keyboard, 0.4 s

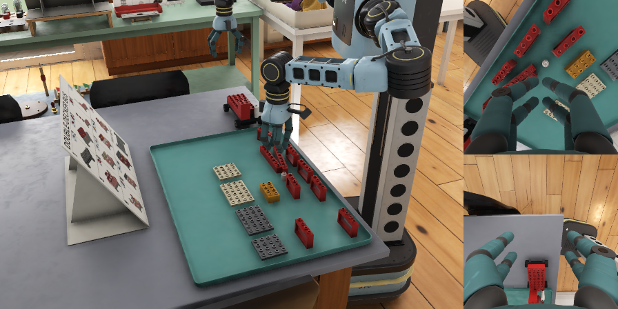R -39 589 1702, 0 100 0, 95 0 30, 80, tips 19 -48 131, 19 48 131, -19 48 131, -19 -48 131. L 101 648 1098, 0 100 0, -50 0 -86, 4, tips 18 10 131, 19 -10 131, -19 -11 131, -19 11 131. Base. Camera 1510, -2 52 85, 100 3 0

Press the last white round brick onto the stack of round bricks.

L> f21 s10 q3
